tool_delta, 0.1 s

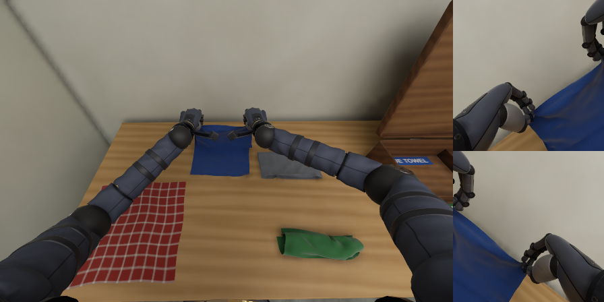R 89 521 583, -4 87 50, -10 -50 86, 0, tips 15 40 123, 23 55 125, 6 53 124, -10 42 56, -22 42 51. L -114 521 578, 3 87 50, -7 50 -86, 0, tips 15 -42 122, 23 -57 125, 6 -55 124, -10 -43 56, -22 -42 51. Base. Head 0 50. Camera 671, 0 77 64, 100 0 0

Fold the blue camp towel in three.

R501498500500500500501t501508497i499495498m500496498r499500501l500500500 L499501501t500494498i499504499m500503499r500500500l501501501 B500500500 E500501
